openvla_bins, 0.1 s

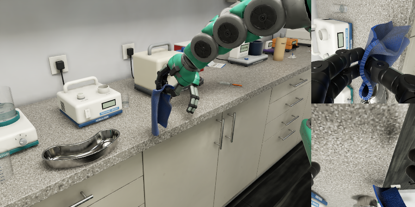R 96 4 1020, -36 93 6, 65 29 -70, 110, tips 0 -64 145, 12 63 146, -12 63 147. L 24 -50 794, -46 41 79, 45 87 -18, 0, tips 0 8 146, 12 -6 147, -12 -4 148. Camera 473, -2 -91 -41

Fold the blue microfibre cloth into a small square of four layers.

128 128 128 128 128 128 223 128 128 128 128 128 128 128 128 128 133 136 126 131 128 130 0 128 128 128 128 128 128 128 128 128
